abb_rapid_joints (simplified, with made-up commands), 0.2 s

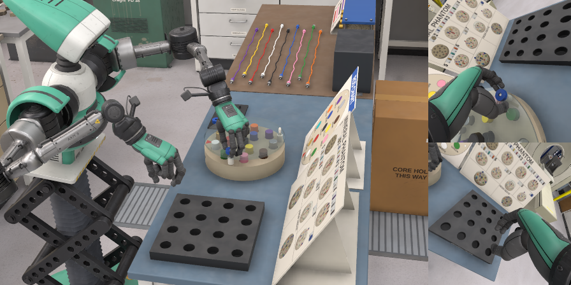R joints 103 92 -70 126 84 -80 33, 433 -342 181, 0 0 -100, 100 1 0, 31, tips 15 24 124, 23 70 125, 6 70 125, -10 40 66, -22 39 59. L joints 104 26 -89 93 82 -59 23, 540 -50 95, -1 0 -100, -68 73 0, 32, tips 15 -23 124, 24 -70 125, 6 -70 125, -10 -41 60, -22 -41 54. Torso joints 231. Base. Camera 850 -1539 1039, -20 83 -52, 98 20 -5
T_ROB_R: MoveAbsJ [102.9,92.2,-69.6,125.5,84.4,-79.7,33.2], v10, fine, tool0;
T_ROB_R: g_MoveTo 30.6;
T_ROB_R: Set_thumb [14.8,24.2,124.0];
T_ROB_R: Set_index [23.4,69.5,124.9];
T_ROB_R: Set_middle [6.0,70.0,125.1];
T_ROB_R: Set_ring [-10.0,40.2,65.8];
T_ROB_R: Set_little [-21.7,39.1,59.2];
T_ROB_L: MoveAbsJ [103.7,26.5,-89.2,92.9,81.8,-58.6,23.3], v10, fine, tool0;
T_ROB_L: g_MoveTo 31.7;
T_ROB_L: Set_thumb [15.0,-23.0,123.7];
T_ROB_L: Set_index [23.7,-69.6,125.0];
T_ROB_L: Set_middle [6.5,-69.9,124.9];
T_ROB_L: Set_ring [-9.9,-41.0,59.6];
T_ROB_L: Set_little [-22.0,-40.7,53.7];
Set_torso [231.2];
Set_base [0.0,0.0,0.0];

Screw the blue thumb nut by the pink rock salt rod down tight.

T_ROB_R: MoveAbsJ [103.0,92.1,-69.4,125.4,84.5,-79.9,33.2], v10, fine, tool0;
T_ROB_R: g_MoveTo 30.2;
T_ROB_R: Set_thumb [15.1,24.5,124.1];
T_ROB_R: Set_index [23.4,69.4,125.0];
T_ROB_R: Set_middle [6.0,69.8,125.1];
T_ROB_R: Set_ring [-10.0,40.3,65.8];
T_ROB_R: Set_little [-21.5,39.1,59.1];
T_ROB_L: MoveAbsJ [106.1,22.3,-91.0,96.2,66.6,-70.5,59.8], v100, fine, tool0;
T_ROB_L: g_MoveTo 31.6;
T_ROB_L: Set_thumb [15.3,-23.1,123.4];
T_ROB_L: Set_index [23.6,-70.1,125.0];
T_ROB_L: Set_middle [6.5,-70.0,124.9];
T_ROB_L: Set_ring [-9.9,-40.0,64.6];
T_ROB_L: Set_little [-21.0,-39.6,58.4];
Set_torso [230.2];
Set_base [0.1,0.2,0.0];
